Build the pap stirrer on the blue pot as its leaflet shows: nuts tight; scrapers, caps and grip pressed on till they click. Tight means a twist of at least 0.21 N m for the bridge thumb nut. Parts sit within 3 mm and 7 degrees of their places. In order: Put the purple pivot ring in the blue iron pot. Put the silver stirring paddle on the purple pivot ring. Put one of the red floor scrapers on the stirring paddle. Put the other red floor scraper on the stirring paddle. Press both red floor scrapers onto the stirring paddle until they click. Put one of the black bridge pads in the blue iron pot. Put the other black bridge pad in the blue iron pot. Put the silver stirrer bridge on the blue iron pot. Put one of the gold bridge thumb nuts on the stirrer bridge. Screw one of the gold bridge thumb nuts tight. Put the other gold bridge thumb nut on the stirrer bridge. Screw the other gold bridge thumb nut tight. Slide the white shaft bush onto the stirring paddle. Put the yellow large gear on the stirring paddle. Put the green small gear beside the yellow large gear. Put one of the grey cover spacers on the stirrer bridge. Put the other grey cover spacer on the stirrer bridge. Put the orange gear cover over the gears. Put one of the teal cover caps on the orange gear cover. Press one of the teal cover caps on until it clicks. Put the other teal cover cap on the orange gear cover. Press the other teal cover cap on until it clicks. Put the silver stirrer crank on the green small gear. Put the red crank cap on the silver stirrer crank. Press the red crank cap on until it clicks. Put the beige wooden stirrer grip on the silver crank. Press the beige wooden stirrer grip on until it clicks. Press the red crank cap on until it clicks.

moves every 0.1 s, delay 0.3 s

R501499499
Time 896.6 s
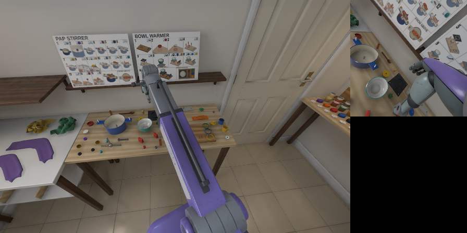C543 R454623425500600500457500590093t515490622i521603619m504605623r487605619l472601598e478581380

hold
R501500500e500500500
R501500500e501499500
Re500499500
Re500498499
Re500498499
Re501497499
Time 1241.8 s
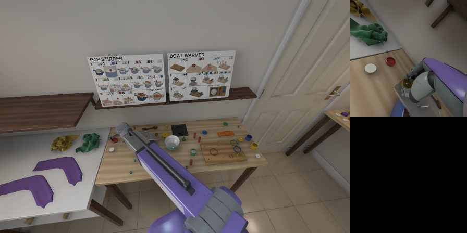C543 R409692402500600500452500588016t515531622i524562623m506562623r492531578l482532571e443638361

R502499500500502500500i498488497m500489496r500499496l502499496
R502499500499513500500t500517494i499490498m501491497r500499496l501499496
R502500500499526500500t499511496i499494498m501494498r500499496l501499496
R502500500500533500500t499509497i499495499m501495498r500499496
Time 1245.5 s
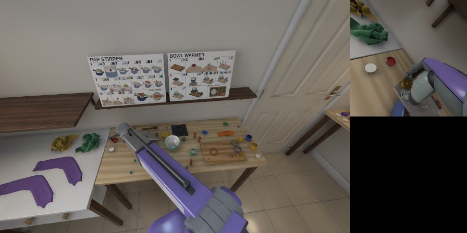C543 R409692402500600500451500587030t515525622i524570623m506569623r492531578l482532570e443638361

R501500500500514500500t500504500i499499500m500499500
R501500499499526500500t501506498i499497499m500496498
R501500499500532500500t502516494i498492498m499491496r500500497l501500497
R501500500500534500500t502524490i498486497m499485494r500499496l502499496
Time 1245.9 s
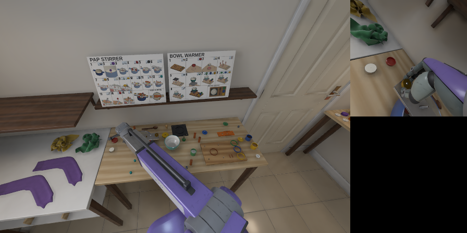C543 R409692402500600500452500588019t515529622i524563623m506563623r492531578l482532570e443638361

R502499500500534499500r500499496
R502499500500532499500t503522491r500499496l501499496
R502499500500521499500t503519492i498491497m500489495r500499496l501499496
R502499500500508500500t504513495i498495499m500492497r500499496l501499496
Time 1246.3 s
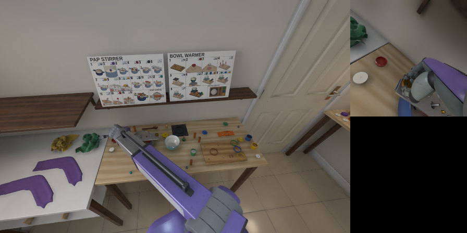C543 R409692401499600499492501600012t515534621i524560622m506561622r492531575l483532568e434638358

Rt504507497i499498499m500495498r500499496l501500496
Rt505506498i499499499m500496498r500499496l501500497
Rt503504499i499499500m500498499
Rt500502500i499499500m500499500r500500501l500500501
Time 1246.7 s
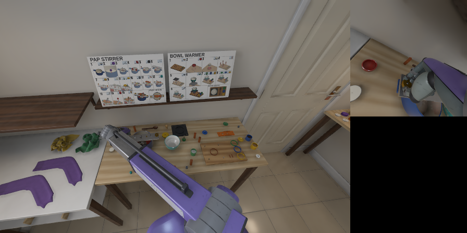C543 R409692401500600499522501597011t513534621i524559622m506561623r492529571l484530563e426638358

Rt499501500i500499500m500500501r500501502
Rt499501500i500499500m500501500
Rt499500499i500499500l500500501
Rt500499499i499501500m500502499r500500501l500500502
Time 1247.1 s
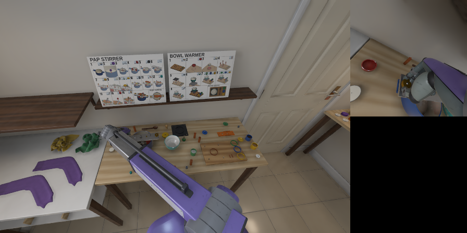C543 R409692401500600499522501598015t514532621i524561623m506561623r492528568l484530560e426638358

Rt500497500i499504501m500503500
Rt501494500i500512501m500507500r500501503l499501504
Rt501494501i499509500r499501505l499501506
Rt501497501i500505500r499502505l499502506
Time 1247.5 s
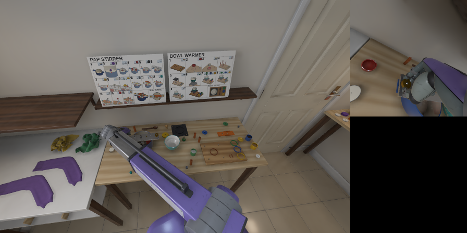C543 R409692401500600499522501598017t513531621i524562623m506563623r492529571l484530562e426638358

Ri499499499r499501504l499501505
Rt501500500r500501502l500501503
R501499500500497500500
R501500500500480500500
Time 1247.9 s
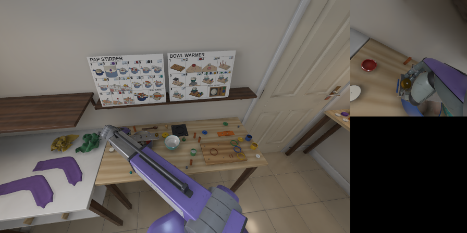C543 R409692401500600499522501598031t514525622i524572623m506569623r491531576l482532568e426638358

R501500499500461500500
R502499499500451501500
R502499500501453501500
R502499501501470501500
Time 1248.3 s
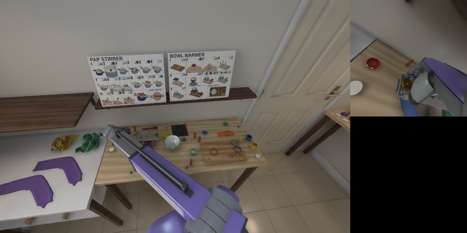C543 R409692402500600499503501600030t515525622i523570623m506569623r491531578l482532570e428638358

R501499500
R501499500500498501500
hold
Rt500501500m500499500
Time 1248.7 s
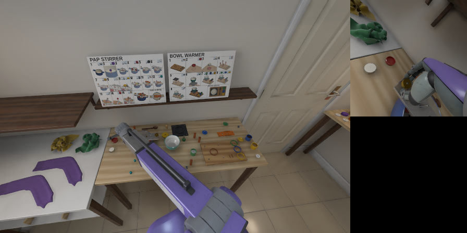C543 R409692402501600500452501588030t515525622i523570623m506569623r492531578l482532570e442638361

Rt500504500i500496500m500496500
hold
Rt500504500i500496500m500496500
Rt500504500i500496500m500496500
Rt500504500i500496500m500496500
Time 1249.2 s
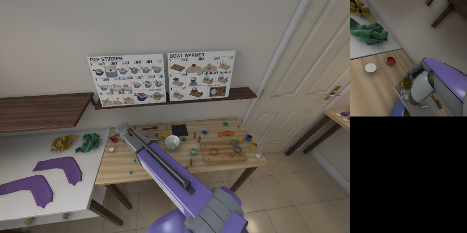C543 R409692402500600500452500587028t515526622i523569623m506568623r492531578l482532570e443638361

Rt500501500i500496500
Rt501513496i499494499m500494498r500500498l500500499
R501500499500502500500t503524491i499488497m500488495r500499496l501499497
R501499499500513500500t504529487i498485495m500486493r500499496l502499496
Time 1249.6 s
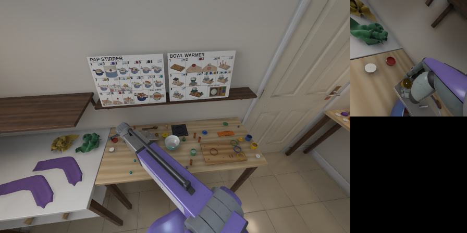C543 R409692402500600500452500588019t515530622i523565623m506564623r491531578l482532570e443638361

R500499499500526500500t504525489i498487496m499488495r500499496l502499496
R500499500500532500500t505521492i498488497m499489496r500499496l501499496
R500499500500534500500t507518493i498490498m499490496r500499496l501499496
R500499500500534500500t506515494i499492498m500493497r500499496l501499496
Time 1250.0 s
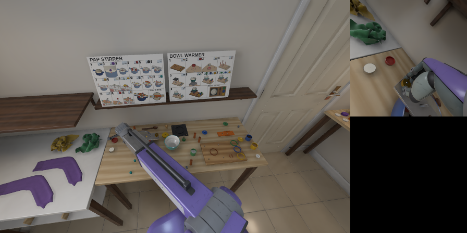C543 R409692402500600500458500591012t513534621i524562623m506560622r492531575l483531568e441638360

R500499499500532500500t507511496i499494498m500496498r500499496l501500496
R500499499500520499500t509507498i499497499m500498499r500499496
R500499500500509499500t511504499i498498499m500498499r500499496
R501498500t511502500i498498500m501499500r500500497l500501499
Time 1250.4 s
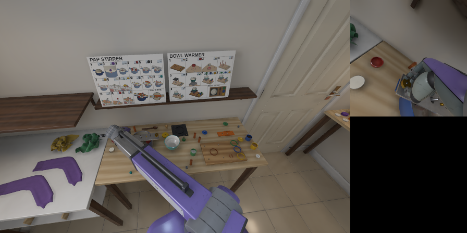C543 R409692402499600499504501600009t508536620i524560622m506559622r492529571l484530563e430638358

Rt510502500i499498499m501499500r500501498l499501501
Rt507502501i499498500m500499500r500501500l500500502
R499499500t502501500i500497500m499499500r500500501l500500501
Rt499501499i500498499m499500499r500499500
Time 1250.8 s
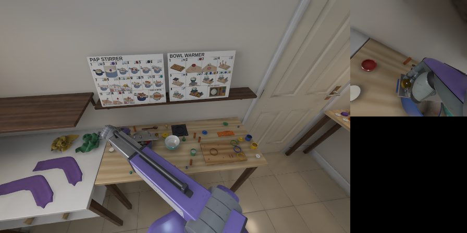C543 R409692401500600500522500598012t507534620i524563623m506561622r492528567l484530559e425638358

Rt500501499i500499499
Rt501500499i500499499m500501499
Ri500499500
Rt503498500i500501499m500503500
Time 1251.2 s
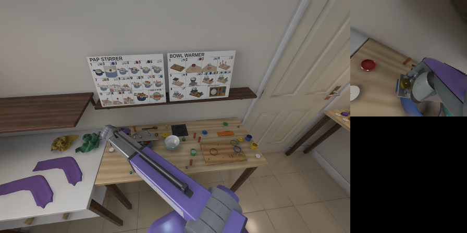C543 R409692402500600500522500597016t506532621i525565623m505561623r492529568l483531560e425638358

Rt506493500i499505499m500507500r500501503l500500503
Rt509492501i499507499m501508500r499502505l500500506
Rt509494501r499501506l500500505
R502499500500496500500t505499501i500501500m501501500r499502506
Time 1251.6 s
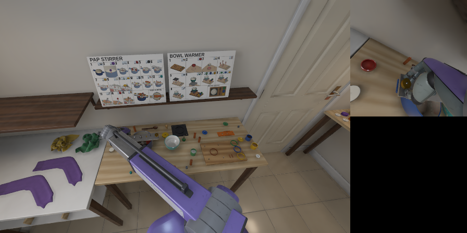C543 R409692401500600500523500597019t505531620i525566623m505564622r492528568l483531559e425638358

R502499500500479500500i500498501r500501503l500500502
R502499499500461501500r500501503l500500503
R502499499500452501500l499502506
R502499500500453501500m500500501
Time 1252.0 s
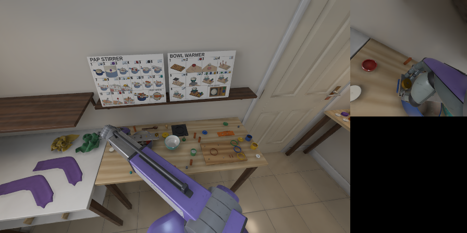C543 R409692401500600500520500598034t515524621i524573623m506571622r491530575l483530565e426638358

R502498501501470501500
hold
R501499500500498501500
hold
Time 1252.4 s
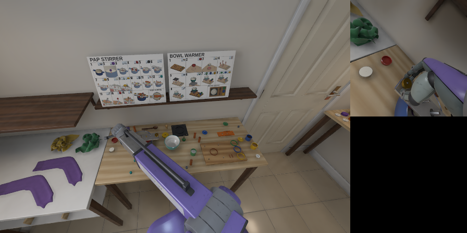C543 R409692402501600499461501592030t516525621i524570623m506570622r491531578l482532570e440637360

hold
Ri500494500m500497500
Rt500504500i500491499m500494499
hold
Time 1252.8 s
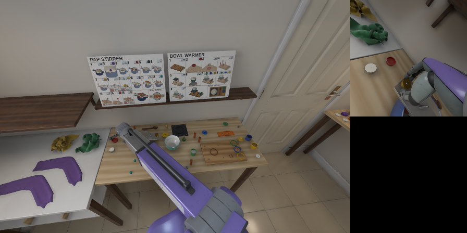C543 R409692402500600500451500587031t515525622i524570623m506570623r491531578l481532571e443638362

Ri500498500m500494500
Rt500499500m500498500
Rt501512497i498493499m499495498r500500498l501500498
Rt502523491i498486496m499490495r500499496l501499496
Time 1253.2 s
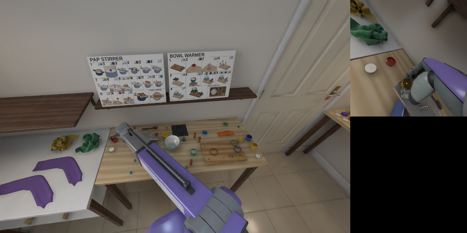C543 R409692402500600500451500587023t515527622i524565623m506565623r491531578l482532571e443638362

Rt502521493i498487497r500499496l502499496
Rt503523491i498485496m500489496r500499496l502499496
Rr500499496l502500496
R502499499500502500500m500490496r500499496l501499496
R502499499500513500500t503521492i497486496r500499496l501499496
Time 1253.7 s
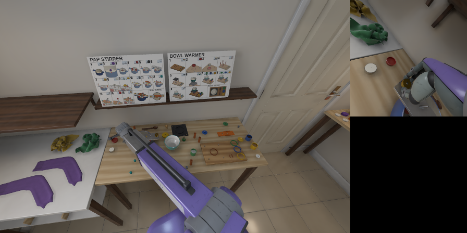C543 R409692402500600500451500587018t515530621i524563623m506563622r491530575l482532567e443638362

R501499499500526500500r500499496l501499496
R501499499500533500500t504522491i497485496m500489495r500499496
R502499499500534500500t506525490i497484496m499487494r500499496l500500498
R502499500500534500500t508524490m499487494r500500496l500501498
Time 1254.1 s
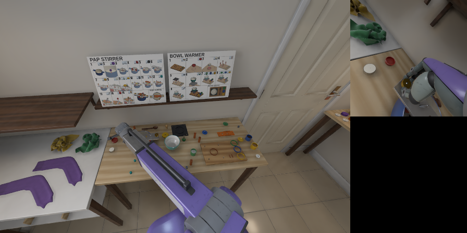C543 R409692402500600500458500591019t514530621i525564623m506563623r492529571l483530562e442638360

R501499500500532499500t509523490i497485495m499485494r500500496
R501499500500521499500t511521492i497487496m500488496l500501499
Rt513517494i497489497m500492497r500500497
R501499499t515513496i497491498m500493498
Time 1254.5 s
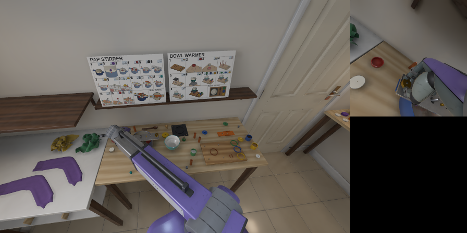C543 R409692402499600500504500600013t510533620i524560622m506561622r492528567l483530558e431638358

Rt514510497i497492498m500495498l501500500
R501499499500501500500t509506499i498494499m500497499
Rt502503499i499498499m500498499r500500499l500500501
Rt494503499i500499500m500499500r500500501l500500501
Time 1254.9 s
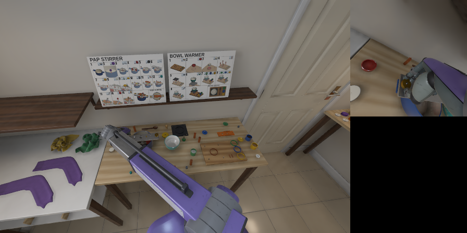C543 R409692402500600500521500598015t508532621i525561623m506562623r492528564l483531557e426638358

Rt495502499i499500500m500499500
Ri499500500m500500499
Rt498501499i499500500m500500499r500500499
Rt499499499i500502500m500502499r500500499
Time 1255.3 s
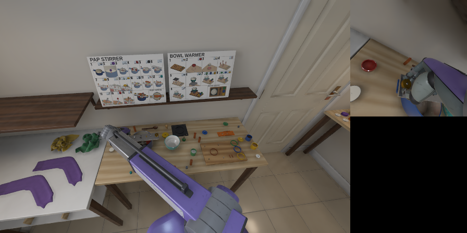C543 R409692401500600500522500598020t512529622i526563623m506564623r492528565l483531557e426638358

Rt501495499i500510500m501506499r500500503l500500503
R501499500t505494500i499509499m501508500r499501506l500499506
Rt505497501i498506499l500501509
Rt504500501i499499499m500501501l500500505
Rt503501501m500498500r500501503l500501503
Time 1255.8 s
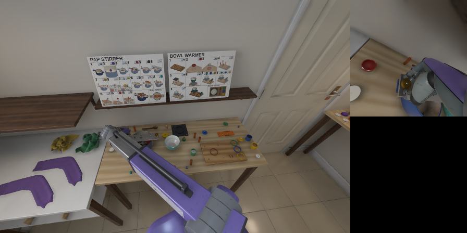C543 R409692401500600500522500598025t508528621i526567624m506567622r492528566l483531557e426638358

Rr500501503l500501502
Rr500501503l500501502
Rm500499500r500501504l500501506
R501498500r500501503
R501492500
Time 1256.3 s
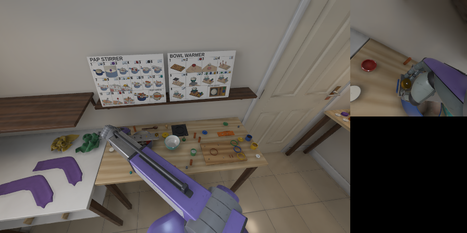C543 R409692401500600500522500598031t515525622i524571623m506571622r492530574l482532565e426638358

R502486499
R502483499
R501485500
R501491500
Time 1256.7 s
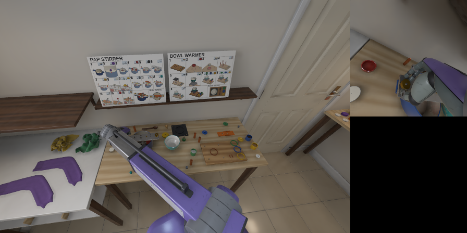C543 R409690401500600500522500598031t515525622i524571623m506570623r492531578l482532570e426637358

hold
hold
hold
Rt500499500i499501500
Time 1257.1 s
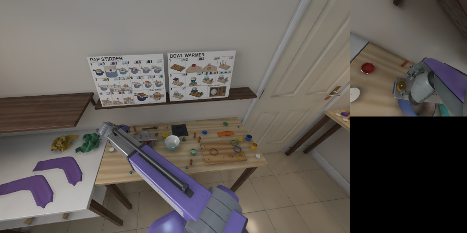C543 R409685401500600500522500598031t515525622i524571623m506570623r492531578l482532570e426632358

Rt500492502i498510501m499492497
Rt500480502i497522499m498483490
Rt500471500i495528496m499471473
Rt501476499i495523495m501475469
Rt500483498i494513496m501487482
Rm501495492
Rm500498495
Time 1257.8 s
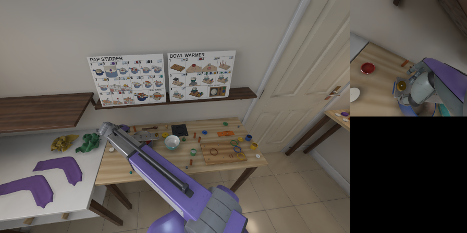C543 R409685401500600500522500598050t515507624i521591622m505552612r492531578l482532570e426632358

hold
R507498502t500503500i500497501m500499496
R517497507500501500500t500507500i500494502
R529496514500503500500t500510500i500491503
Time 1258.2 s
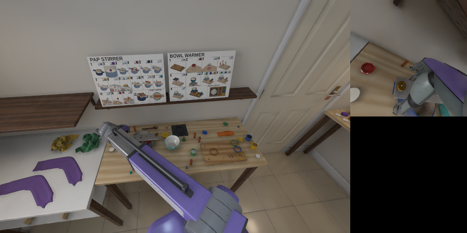C543 R409685401500600500522500598065t515490622i515604618m506537591r492531578l482532570e426632358

R540495519500504500500t500511499i500492502
R548494522500504500500t500509497i500492502
R552495522500504500500t500511490i500492496
R551496522500504500500t501510487i500490490
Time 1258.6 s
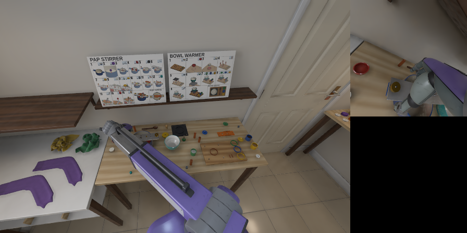C543 R415685405500600500524500597056t515496622i515598620m506536587r492531578l482532570e431632360

R552496522500504500500t501510488i501490485
R553497521500504500500t501509492i501490487
R554498519500504499500t500505496i501491492
R554500517501504499500t500505498i500496497
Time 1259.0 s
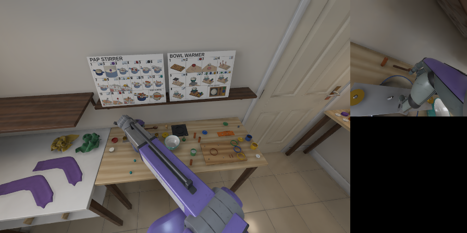C543 R435683414499600499529501596036t515511614i515586618m506536587r492531578l482532570e447630368

R554501515501504499500t500503498i500498499
R554501514500503500500t500502499i500497499
R555501514500503500500t500505499i501493498m500499497r500499497l501500498
R555502513501503500500t501500500i500499500m500501500r500500499l500500501
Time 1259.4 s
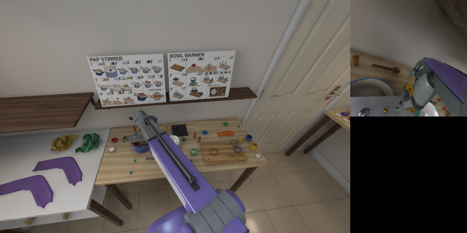C543 R457683422500600499535501594022t516519606i516576605m506536587r492531578l482532570e465630374

R556503511501504499500m500501501
R556504508500503499500t500498500m500501502r500500501
R555504506500503499500
R556503505500503500500
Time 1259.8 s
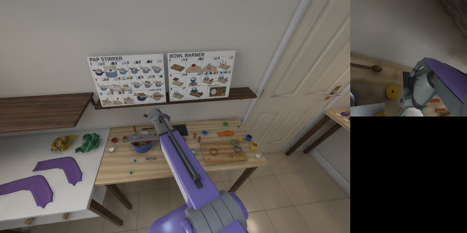C543 R480684428499600499539501592016t516523605i517571604m506536585r492531577l482532569e483630379

R556502503500503500500
R556502502500503499500
R555502501501503499500
R556502500501503499500
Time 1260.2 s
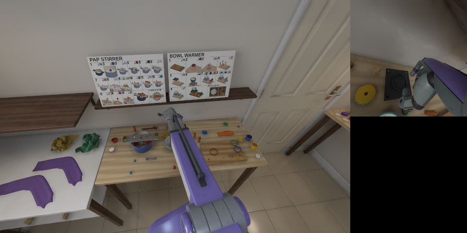C543 R503685431499600499543501590019t517521605i517574605m506537587r492531579l482532571e501632381

R555503497500503499500
R556503494500503500500
R555502492500503500500
R555502491500503499500
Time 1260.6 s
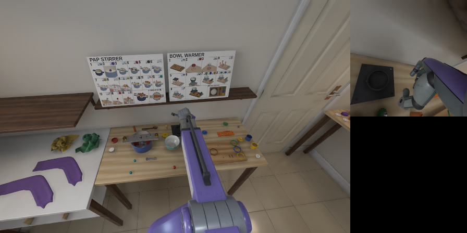C543 R527687432499600500546501589019t517521605i517574605m506537587r492531579l482532571e519633381

R554503490500503499500
R555503489500503499500
R555502488500503499500
R553502486500503499500
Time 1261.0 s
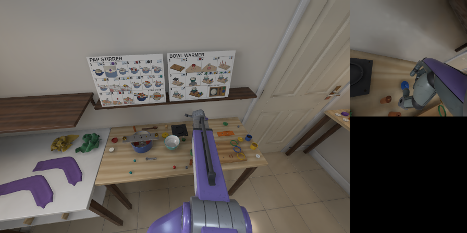C543 R550688429499600499550501587019t517521605i517574605m506537587r492531579l482532571e538634379

R552502483500503500500
R553503480500503500500
R552503479500503499500
R551503479500503499500
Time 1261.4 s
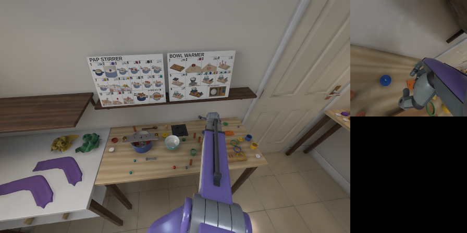C543 R573689425499600499553501585019t517521605i517574605m506537587r492531579l482532571e555635376

R551503478500503499500
R550503477500503499500
R550502474500504499500
R547502473500504499500
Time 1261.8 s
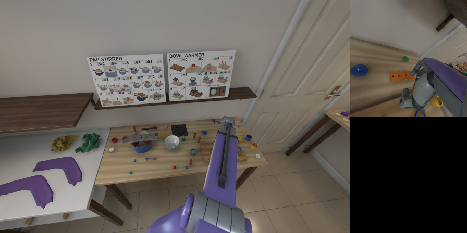C543 R595691416499600499557501582019t517521605i517574605m506537587r492531579l482532571e572636369

R547503471500503499500
R547503470500503500500
R547503470499504500500
R546503470499504499500
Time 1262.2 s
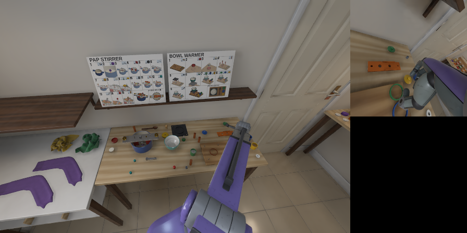C543 R616692406499600500561500580019t517521605i517574605m506537587r492531579l482532571e588637361

R544503469500504499500
R543504468500504499500
R541504469500504499500
R533508475499504499500
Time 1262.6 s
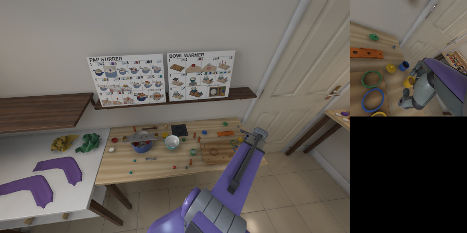C543 R636694393499600500564501577019t517521605i517574605m506537587r492531579l482532571e604639352

R520514484
R509514493
hold
R499501500500500500500
